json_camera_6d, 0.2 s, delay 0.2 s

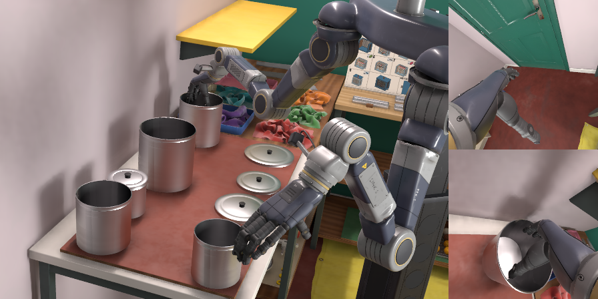R -94 -165 2132, -9 90 42, -64 -38 67, 96, tips 15 -10 124, 21 102 126, 4 104 125, -12 104 121, -28 102 104. L 90 180 1083, -9 90 42, 86 -14 49, 96, tips 15 29 113, 21 -123 113, 4 -123 114, -13 -124 111, -29 -119 91. Base. Camera 910, 9 -90 -42
{"right": {"position": [-0.094, -0.165, 2.132], "rotation": [-0.763, 0.209, -0.612, -0.640, -0.379, 0.668], "gripper": 0.096, "thumb": [0.015, -0.010, 0.124], "index": [0.021, 0.102, 0.126], "middle": [0.004, 0.104, 0.125], "ring": [-0.012, 0.104, 0.121], "little": [-0.028, 0.102, 0.104]}, "left": {"position": [0.090, 0.180, 1.083], "rotation": [-0.500, -0.412, 0.762, 0.861, -0.141, 0.489], "gripper": 0.096, "thumb": [0.015, 0.029, 0.113], "index": [0.021, -0.123, 0.113], "middle": [0.004, -0.123, 0.114], "ring": [-0.013, -0.124, 0.111], "little": [-0.029, -0.119, 0.091]}, "base": [0.000, 0.000, 0.000]}

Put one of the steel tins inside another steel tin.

{"right": {"position": [-0.095, -0.155, 2.138], "rotation": [-0.763, 0.209, -0.612, -0.640, -0.381, 0.667], "gripper": 0.096, "thumb": [0.015, -0.020, 0.119], "index": [0.021, 0.114, 0.120], "middle": [0.004, 0.115, 0.121], "ring": [-0.012, 0.115, 0.117], "little": [-0.028, 0.112, 0.097]}, "left": {"position": [0.089, 0.180, 1.083], "rotation": [-0.500, -0.411, 0.762, 0.861, -0.141, 0.489], "gripper": 0.096, "thumb": [0.014, 0.030, 0.113], "index": [0.021, -0.123, 0.113], "middle": [0.004, -0.123, 0.114], "ring": [-0.012, -0.123, 0.111], "little": [-0.029, -0.120, 0.089]}, "base": [0.000, 0.000, 0.000]}
